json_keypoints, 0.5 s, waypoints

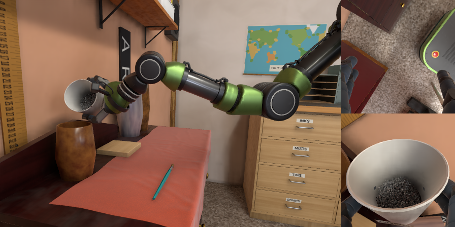R 856 -42 1094, 95 -27 -15, 6 -33 94, 78, tips 0 -46 145, 12 49 147, -12 49 147. L 345 231 653, 15 -8 -99, -87 -48 -9, 126, tips 0 75 145, 12 -74 147, -12 -74 147. Camera 474 492 1164, 23 -96 -16, -97 -24 3
{"right": {"points": [741.8, -10.3, 1112.8, 853.2, -26.0, 1048.4, 858.9, -58.4, 1140.3], "thumb": [0.0, -45.7, 145.1], "index": [11.5, 49.0, 146.5], "middle": [-11.5, 49.1, 146.5]}, "left": {"points": [327.0, 240.3, 771.6, 281.1, 195.9, 646.5, 408.6, 266.0, 660.2], "thumb": [0.0, 75.2, 145.4], "index": [11.5, -74.1, 146.5], "middle": [-11.5, -74.1, 146.5]}}

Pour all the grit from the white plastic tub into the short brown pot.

{"right": {"points": [736.1, 14.4, 1101.2, 851.3, -23.0, 1062.8, 850.4, -18.5, 1146.0], "thumb": [0.0, -34.7, 144.4], "index": [11.5, 40.3, 146.6], "middle": [-11.5, 40.0, 146.6]}, "left": {"points": [327.0, 240.1, 771.5, 281.3, 195.8, 646.3, 408.8, 265.8, 660.2]}}
